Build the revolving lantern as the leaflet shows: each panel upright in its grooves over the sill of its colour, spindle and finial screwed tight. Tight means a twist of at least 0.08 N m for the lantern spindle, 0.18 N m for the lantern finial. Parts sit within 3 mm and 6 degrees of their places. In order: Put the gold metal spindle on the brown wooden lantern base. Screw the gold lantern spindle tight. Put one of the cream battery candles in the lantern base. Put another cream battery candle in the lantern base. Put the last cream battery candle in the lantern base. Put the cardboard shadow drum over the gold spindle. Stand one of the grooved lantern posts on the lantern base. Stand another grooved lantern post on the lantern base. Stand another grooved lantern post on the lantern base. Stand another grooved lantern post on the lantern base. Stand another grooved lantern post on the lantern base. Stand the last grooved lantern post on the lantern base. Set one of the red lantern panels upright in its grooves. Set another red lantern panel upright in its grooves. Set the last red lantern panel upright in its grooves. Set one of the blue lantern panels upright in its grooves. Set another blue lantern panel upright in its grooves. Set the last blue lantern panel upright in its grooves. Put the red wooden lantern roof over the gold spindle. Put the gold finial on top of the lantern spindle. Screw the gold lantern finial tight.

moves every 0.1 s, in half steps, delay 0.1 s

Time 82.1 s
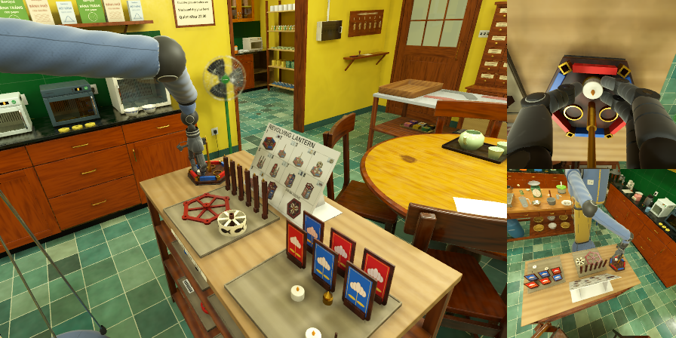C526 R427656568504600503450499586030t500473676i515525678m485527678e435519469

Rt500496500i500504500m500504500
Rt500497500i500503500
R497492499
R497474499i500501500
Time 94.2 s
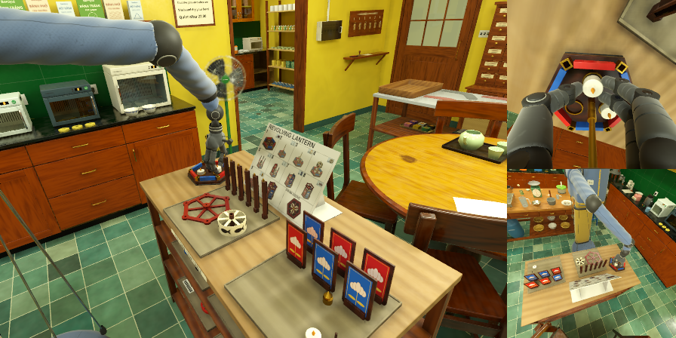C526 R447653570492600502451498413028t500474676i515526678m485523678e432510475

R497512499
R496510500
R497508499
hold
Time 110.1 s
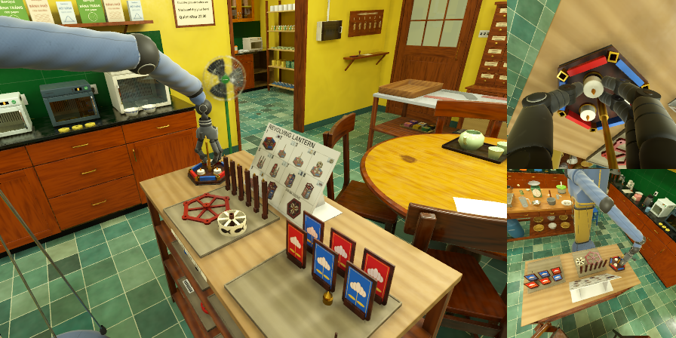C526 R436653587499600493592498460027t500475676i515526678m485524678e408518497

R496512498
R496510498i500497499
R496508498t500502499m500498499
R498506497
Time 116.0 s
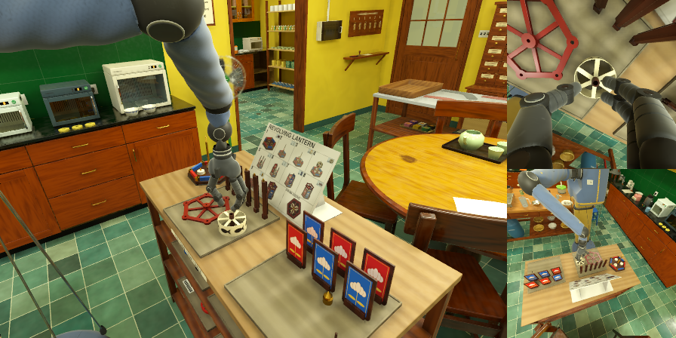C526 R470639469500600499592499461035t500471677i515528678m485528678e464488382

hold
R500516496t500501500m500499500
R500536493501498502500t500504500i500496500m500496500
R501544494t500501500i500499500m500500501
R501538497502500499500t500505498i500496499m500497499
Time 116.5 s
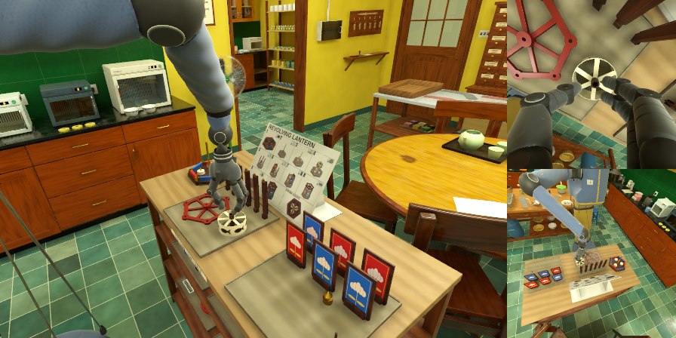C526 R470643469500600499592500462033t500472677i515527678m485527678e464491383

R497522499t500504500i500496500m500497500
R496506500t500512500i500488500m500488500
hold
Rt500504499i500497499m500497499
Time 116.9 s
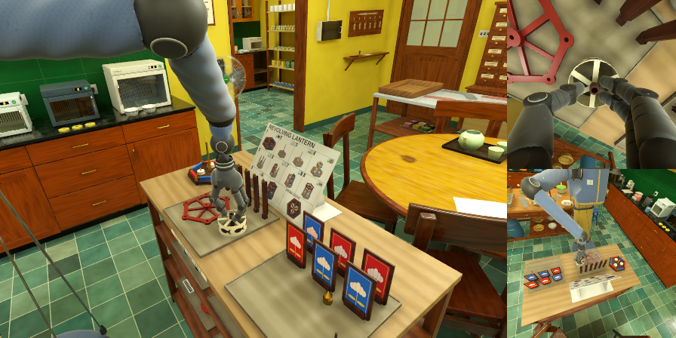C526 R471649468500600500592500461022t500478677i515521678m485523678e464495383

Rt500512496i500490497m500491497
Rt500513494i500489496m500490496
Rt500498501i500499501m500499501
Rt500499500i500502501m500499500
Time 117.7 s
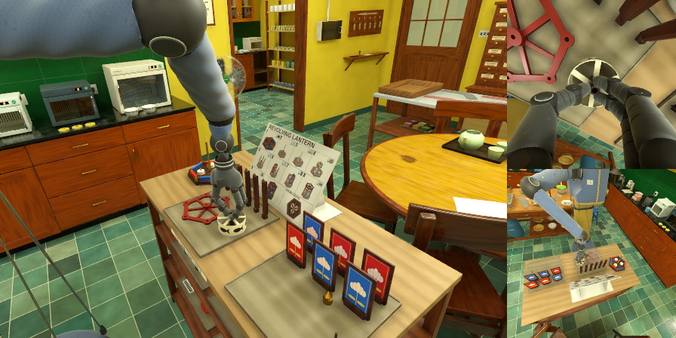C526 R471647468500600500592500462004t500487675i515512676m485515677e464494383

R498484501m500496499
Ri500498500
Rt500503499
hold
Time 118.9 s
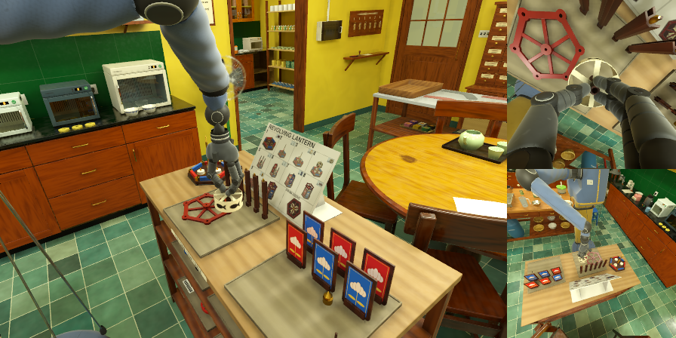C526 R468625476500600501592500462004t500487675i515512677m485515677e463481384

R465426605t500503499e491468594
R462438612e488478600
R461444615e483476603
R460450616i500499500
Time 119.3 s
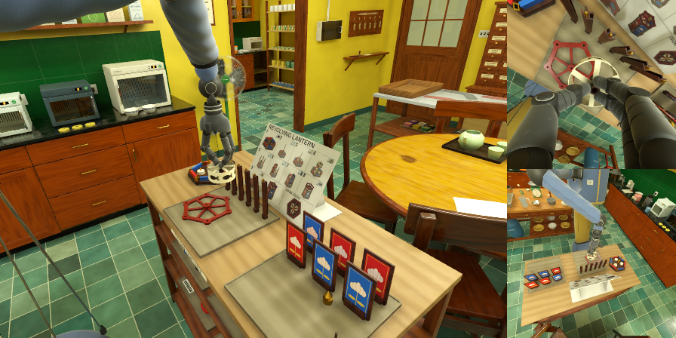C526 R461609498500600499592499461004t500487676i515512677m485515678e461472403

R459456618
R457460619497500499500
R458462621m500497499
R458464621t500502500i500499500
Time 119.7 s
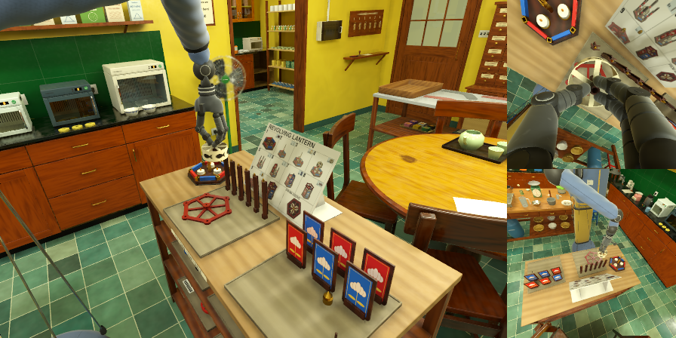C526 R453600523500600497592499461004t500487676i515512677m485515678e455468426

R459466618500502500500t500501500i500501500m500498499
R459464618
R457464619499500498500
R459472618
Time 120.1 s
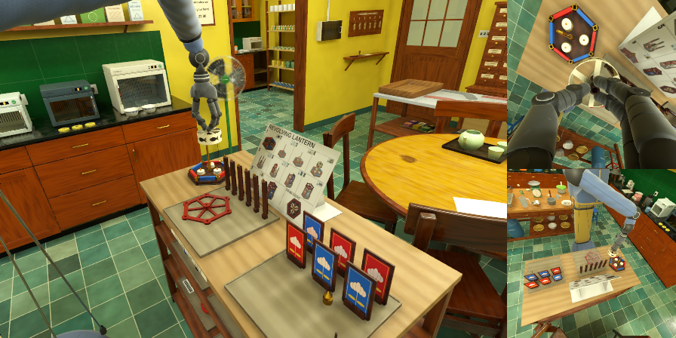C526 R445593549499600496592499461005t500487676i515513677m485515678e446467450

R460484613499500498500
R469506589
R476526563i500499500
R488540529t500502499
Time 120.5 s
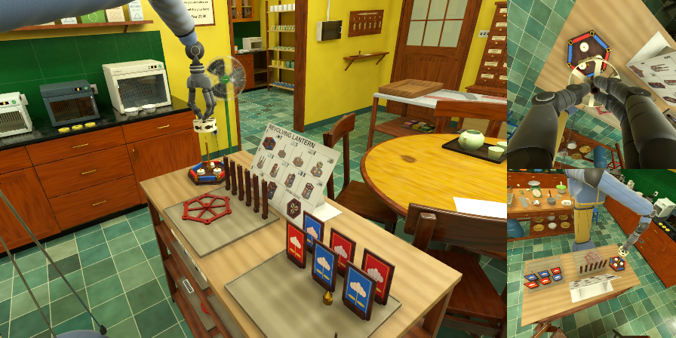C526 R438589570499600495592499461005t500487676i515513677m485515678e432469472

R495538508
R497522499
R497506499
R496498500
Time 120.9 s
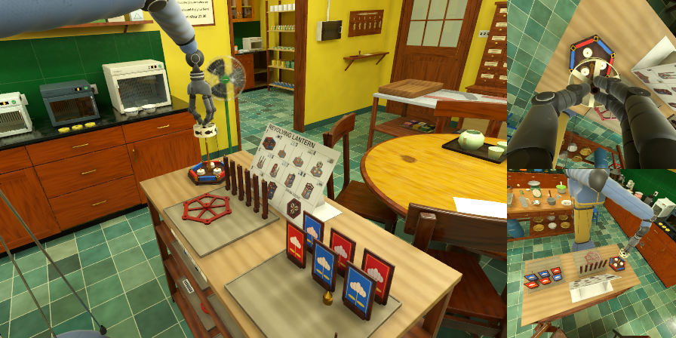C526 R436598576500600495592498461004t500487676i515512677m485515678e429475477

hold
hold
hold
R499498498
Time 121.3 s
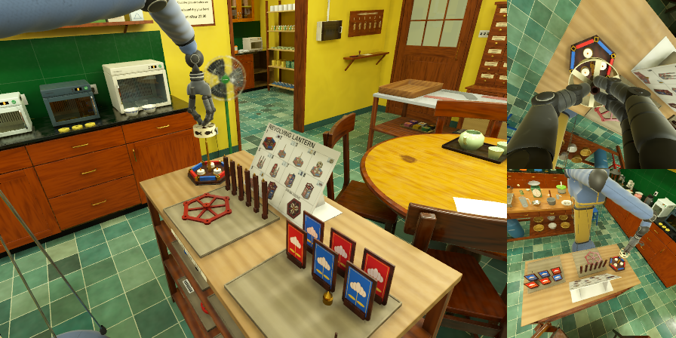C526 R436598576500600495592498461004t500487676i515512677m485515678e429475477

hold
hold
hold
R493498500502500499500
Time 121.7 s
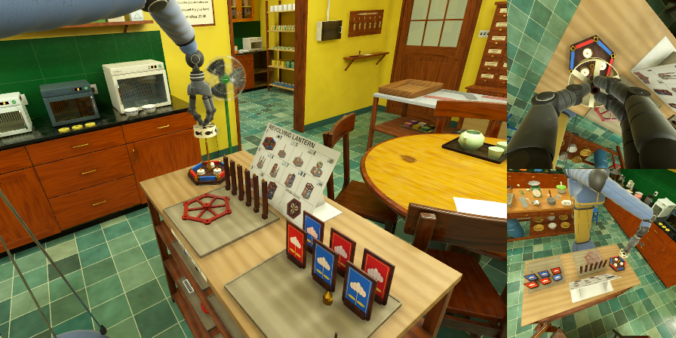C526 R436598576500600495592498461004t500487676i515512677m485515678e430475476

R491500501503500498500
R494506502
R497512499502500499500
R497518499
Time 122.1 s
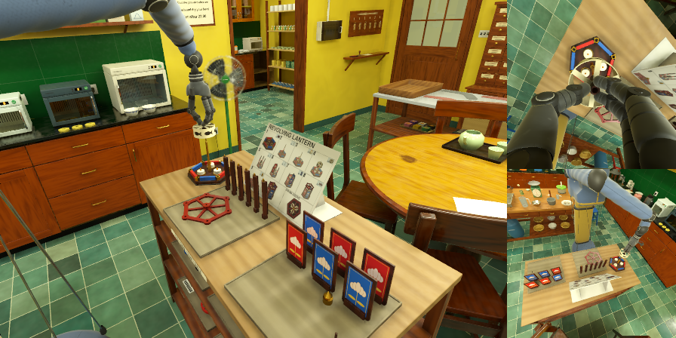C526 R435599576501600497592498461004t500487676i515512677m485515678e430475475

R497522499
R497522499
R497520499
R496514500
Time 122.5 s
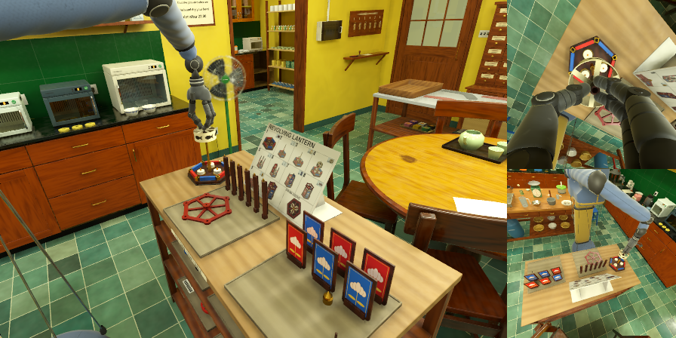C526 R436603576501600497592498461004t500487676i515512677m485515678e431478476

R496508500
R497504499
R497506499
R497508499
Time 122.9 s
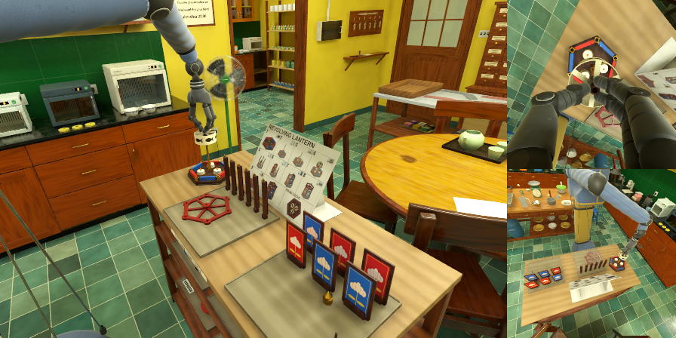C526 R436606576501600497592498461004t500487676i515512677m485515678e431480476

R496508500
R496506500
hold
Rt500502499
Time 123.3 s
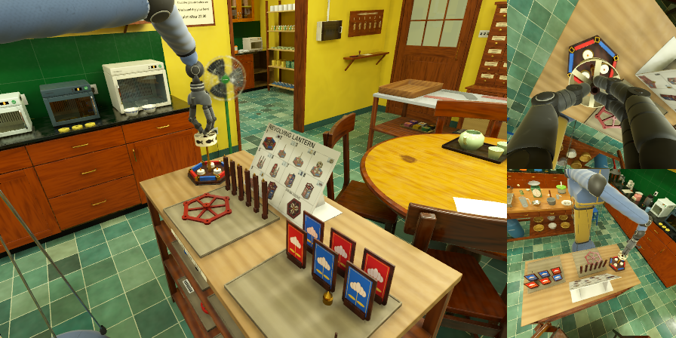C526 R436608576501600497592498461004t500487676i515512677m485515677e431481476

hold
R497500499
R497516499
R497534499t500503499
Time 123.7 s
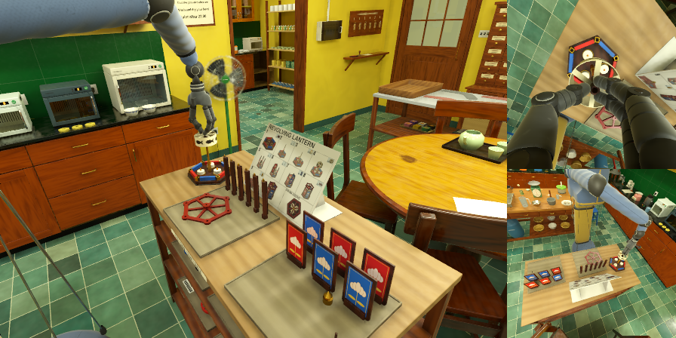C526 R436609576501600497592498461004t500487676i515512677m485515677e431482476

R497552499501500502500i500499499
R497560499503500501500
R497564499503500501500t500502500i500499500
R496562498504500502500t500501500
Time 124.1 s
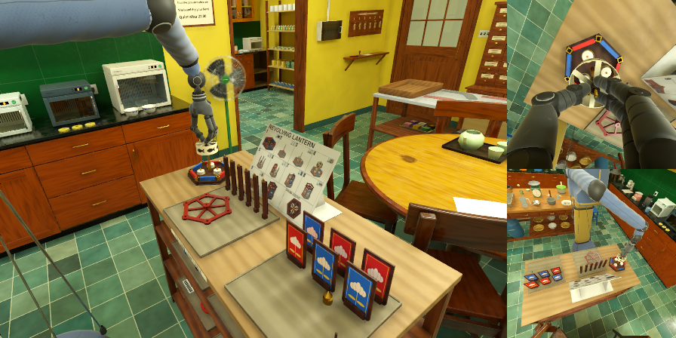C526 R436621576500600498592499461004t500487676i515513677m485516678e431488477

R494552499
R497538499i500499500m500499500
R497518499
R496506500t500499500i500501500m500501500
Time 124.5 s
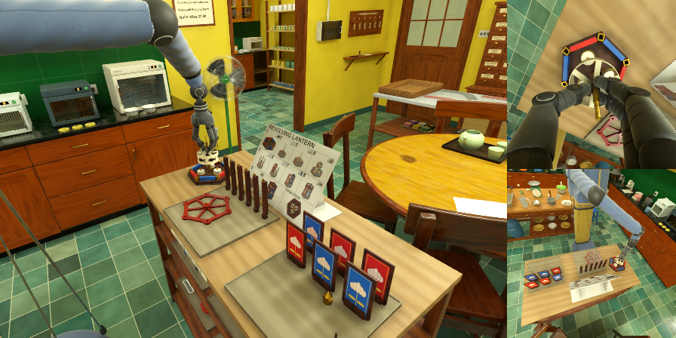C526 R436631576499600499592501461005t500487676i515513678m485516678e431496478

R496500500t500498500i500503500m500502500
Rt500496500i500504500m500504500
R497500499t500495500i500505500m500505500
Rt500487500i500511500m500511500
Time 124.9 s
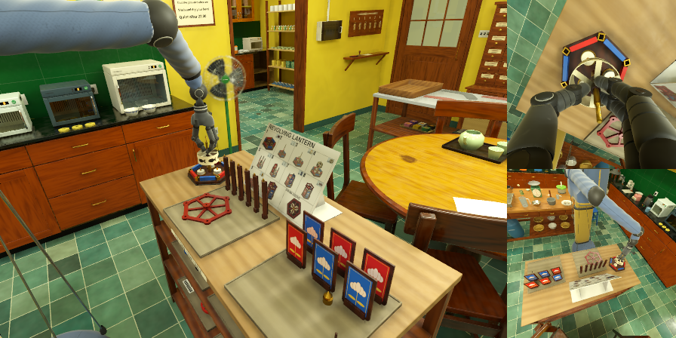C526 R436631576499600500592501461009t500485676i515515677m485518678e431497478

Ri500513500m500511500
Rt500493501i500512501m500511501
Ri500507501m500508501
hold
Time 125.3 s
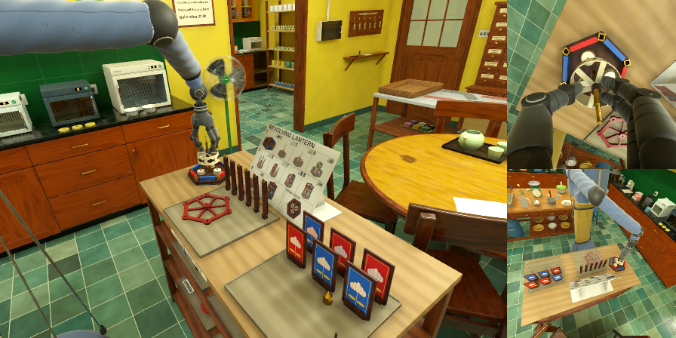C526 R436632576499600500592501461031t500474676i515526677m485529677e431497478

hold
Ri500501501m500501501
R497488499i500499501m500497501
R497466499i500498500m500496500
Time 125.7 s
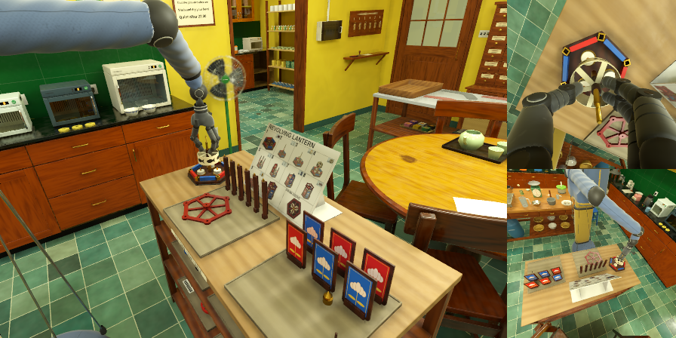C526 R436631576499600500592501461033t500474677i515527678m485531678e431497478

R497434499i500497500m500494500
R497402499500502500500t500503499i500497499m500498499
R502390492500514500500t500500499i500499500m500497500
R514404477498538501500
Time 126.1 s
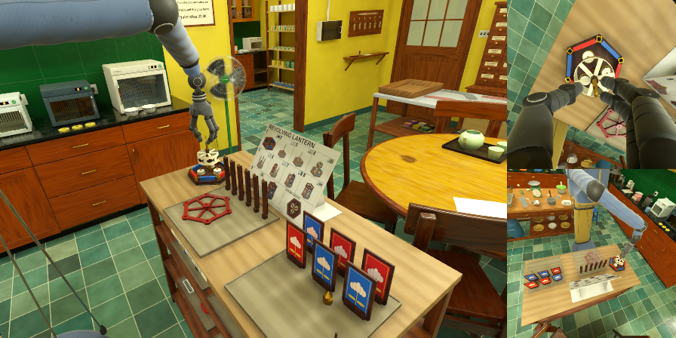C526 R436616576499600500591501459028t500475677i515525678m485526678e432489475

R525434461498560501500t500499500
R534464450497578502500
R537488443497586502500e533522455
R536504441496590500500e529508456
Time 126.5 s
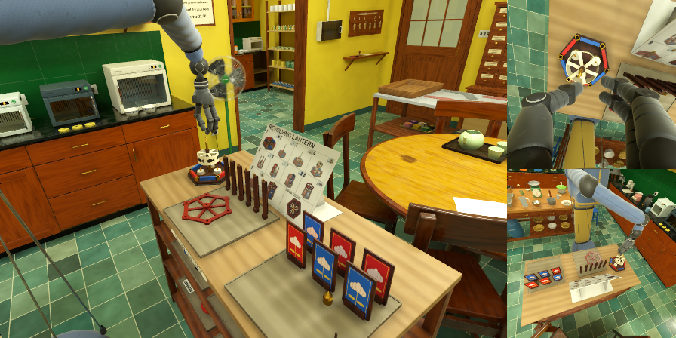C526 R442604567498600500563501422028t500474676i515525678m485525678e439483465

R536512441497590499500e525506461
R535516443497590499500e525516461
R536520441496590500500e523516462
R536524441494590499500e524524459
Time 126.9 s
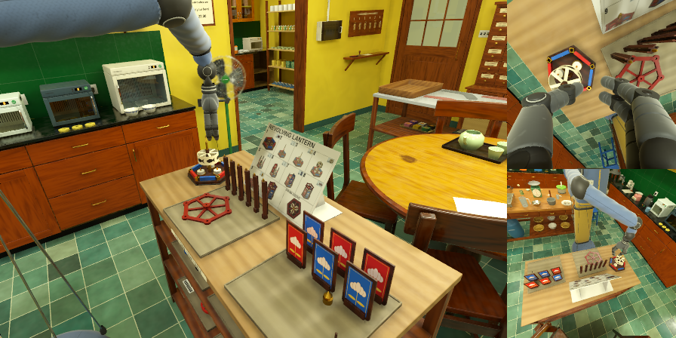C526 R450607555497600498501498400028t500474676i515525678m485525678e446484454

R538524440494588499500e522524460
R538524440494590499500e521516458
R534520445496584498500e519522459
R525518453496570498500e516528466
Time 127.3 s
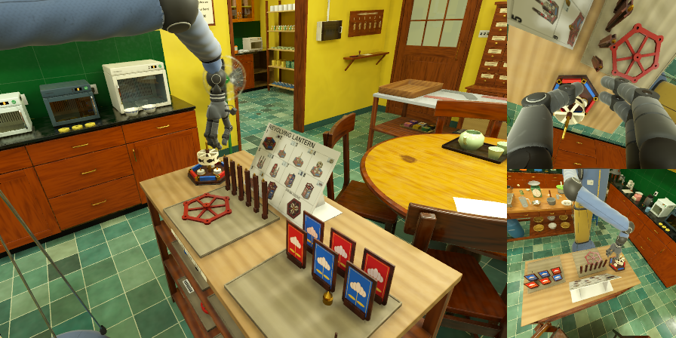C526 R459613542496600497439495421028t500474676i515525678m485525678e451487444

R517510468496548498500e508516483
R508504486497522499500e502502499
hold
hold
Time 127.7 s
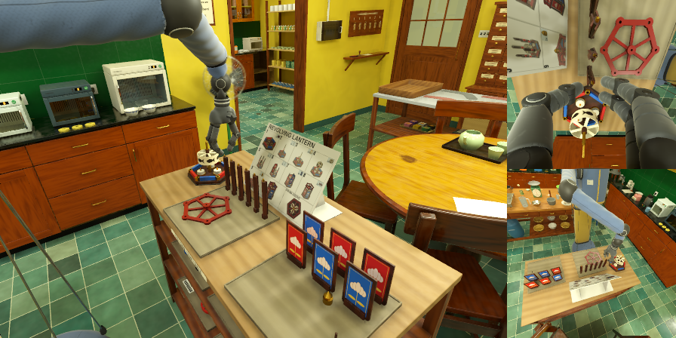C526 R463616536495600496419494442028t500474676i515525678m485525678e454490439

hold
R497518499
R498542501502502499500t500502500i500497500m500497500
R497562499t500503499i500497499m500497499
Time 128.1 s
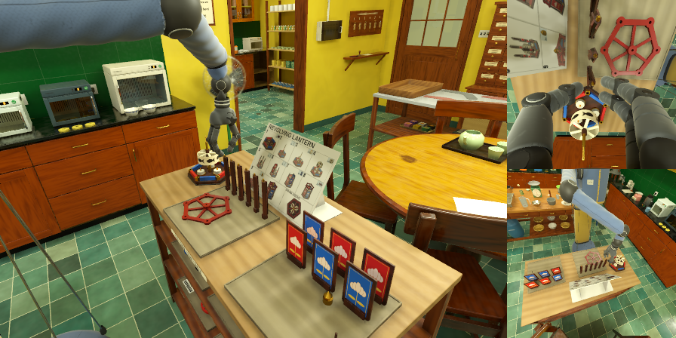C526 R463619536495600496419494442028t500474676i515525678m485525678e454490439

R498566501t500502500i500497500m500497500
R496558500t500502499i500498499m500498499
R496544500t500506498i500495498m500495498
R496524500t500503500i500496500m500496500
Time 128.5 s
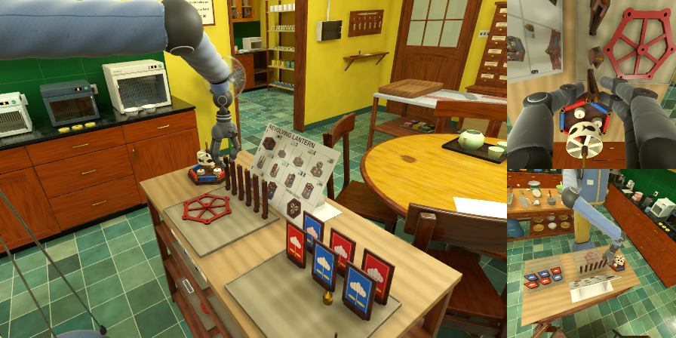C526 R463632536495600497418494442022t500477676i515522677m485521678e453499441

R496508500t500502501
R497498499t500501502
Rt500502501i500497501m500497501
Rt500504500i500496500m500496500
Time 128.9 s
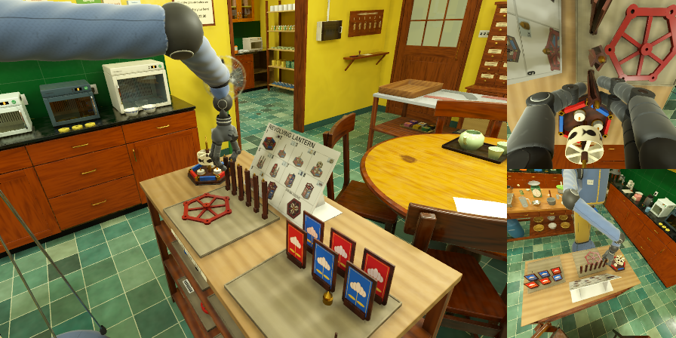C526 R463634536495600497418495442015t500480676i515518678m485518678e453502441

Rt500505500i500496500m500495500
Rt500505500i500495500m500495500
R496494500t500504500i500496500m500495500
R496486500t500499500i500495500m500499500
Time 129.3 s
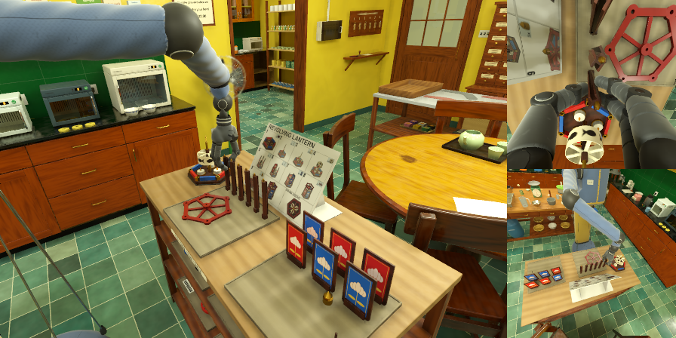C526 R463635536495600497418495442006t500485677i515514678m485513678e453502441

R497476499t500507497i500495498m500495498
R498468501t500515493i500490495m500489495
R498468501t500522489i500486493m500485493
R496480500
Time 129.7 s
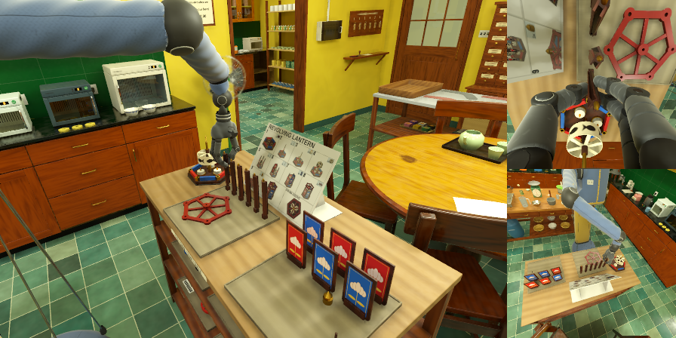C526 R463630536496600497418495442003t500486676i515512678m485512678e453499440

R496492500t500520491i500486494m500485494
Rt500519491m500485493
hold
R497494499
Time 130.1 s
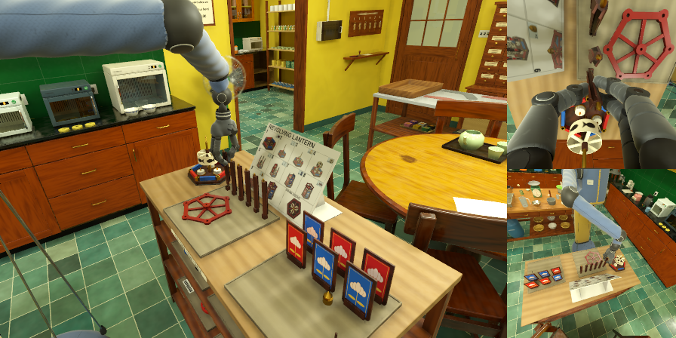C526 R463628536496600497418495442002t500487676i515512677m485512678e454498440

R497474499
R497446502
R492414510499506498500e499452503
R486392519499516498500e493436511
